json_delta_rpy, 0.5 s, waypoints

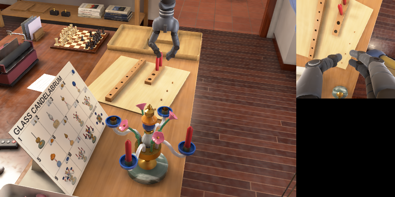R 327 -812 216, 1 2 -100, -84 54 0, 20, tips 0 -22 176, 15 20 178, -15 20 178. Base. Camera 961 223 861, -38 -71 -59, -89 46 3

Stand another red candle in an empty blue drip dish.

{"arm": {"position": {"x": -65.3, "y": -164.2, "z": -64.7}, "rotation": {"roll": -0.8, "pitch": -0.3, "yaw": -2.2}, "thumb": {"thumb_x": 0.0, "thumb_y": 0.4, "thumb_z": 0.5}, "index": {"index_x": 0.0, "index_y": -0.6, "index_z": -0.1}, "middle": {"middle_x": 0.0, "middle_y": 0.3, "middle_z": 0.6}}, "base": {"forward": 0.0, "left": -0.1, "turn_left": 0.0}}
